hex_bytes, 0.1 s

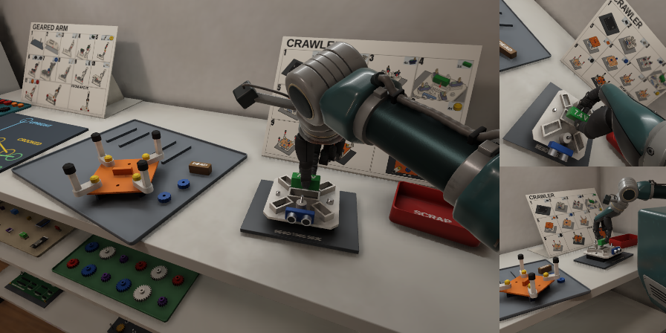R 98 291 436, -1 100 1, 27 -1 96, 15, tips 15 32 124, 24 62 125, 6 62 125, -9 36 61, -21 39 54. Camera 377, -1 53 85, 100 1 0

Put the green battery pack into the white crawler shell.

7FF800800800800800FF5800800800800800800800800800800800800800800800
